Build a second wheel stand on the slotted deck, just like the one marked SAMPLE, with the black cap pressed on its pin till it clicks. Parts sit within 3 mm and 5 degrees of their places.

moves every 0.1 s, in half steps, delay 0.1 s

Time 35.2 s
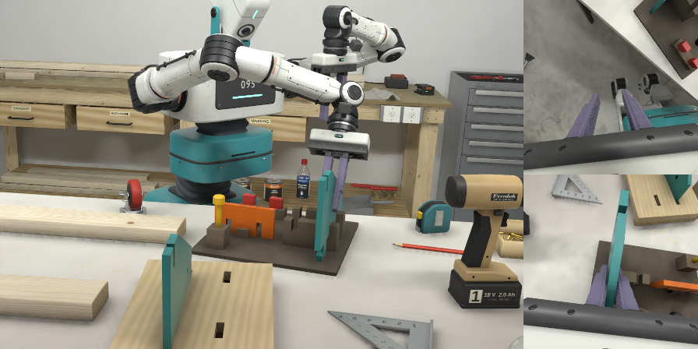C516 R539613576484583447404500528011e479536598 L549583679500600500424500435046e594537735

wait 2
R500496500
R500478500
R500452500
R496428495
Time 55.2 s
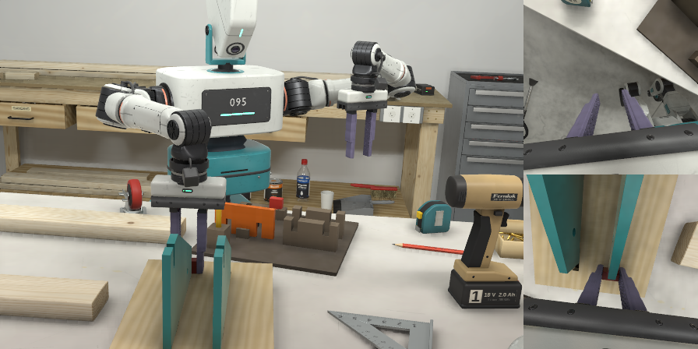C516 R469626522500600500400500501031e426561583 L567604662500600500413500452046e602561724

hold
hold
hold
R500496500
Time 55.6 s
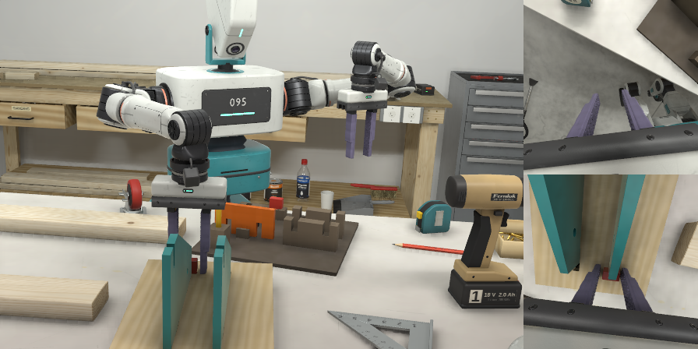C516 R470626522500600500400500501046e427561583 L567604662500600500413500452046e602561724

R497480501
R499464502
R500462507
R504466517
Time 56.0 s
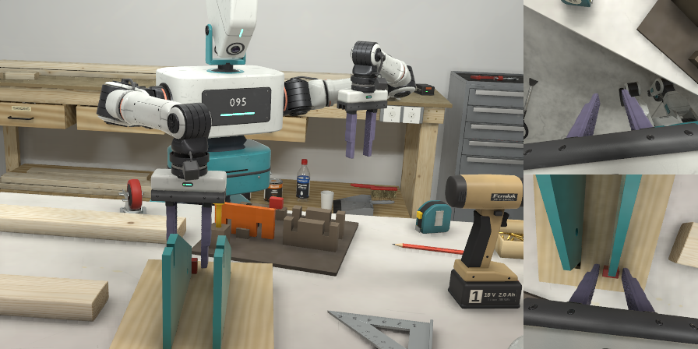C516 R470622522500600500400500501046e427560583 L567604662500600500413500452046e602561724

R509464539
R518458561498502499500e454460509
R528454584496504500500 L500500500
R534454600493506500500
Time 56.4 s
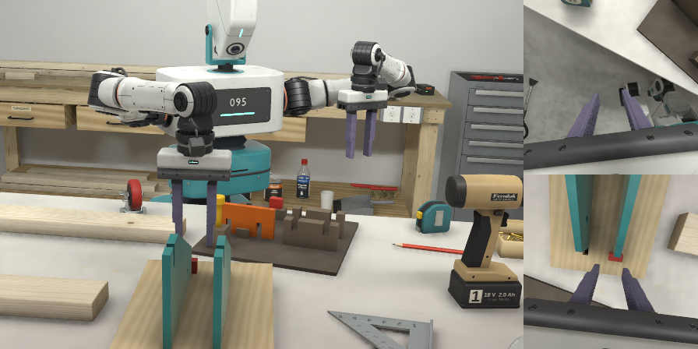C516 R473612532500600498400500502046e417551586 L567604662500600500413500452046e602561724

R542458607492508502500
R545464609492508502500
R550474609491508499500
R552482608491510499500e519464514
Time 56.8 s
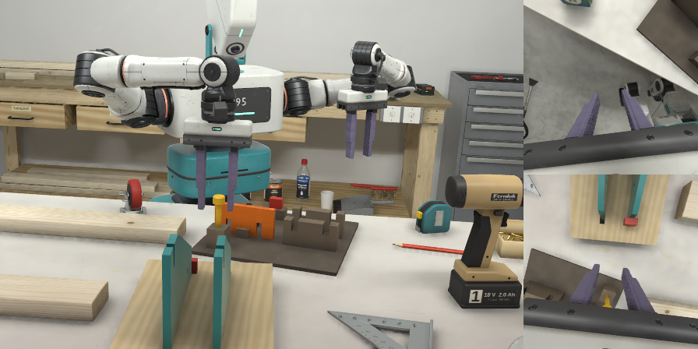C516 R481604553499600491400499507046e413545588 L567605662500600500413500452046e602561724

R554492610492510502500e535462515
R556500611492510502500e549466516
R554508610493510500500e557470519
R552514608494510501500
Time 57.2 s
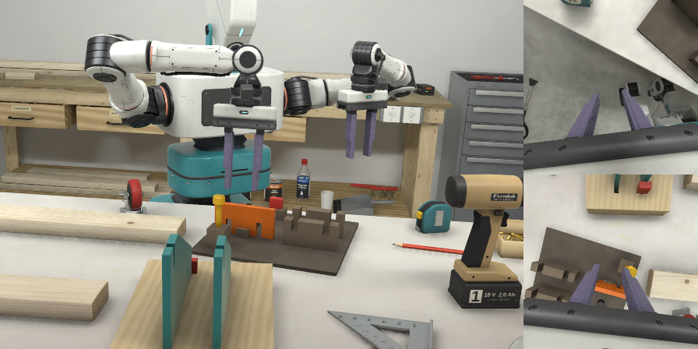C516 R495602580497598482401500515046e423535593 L567605662500600500413500452046e603561724

R550520609494510501500
R546528611496510500500
R541536608497510501500
R537540603497508501500e577488535
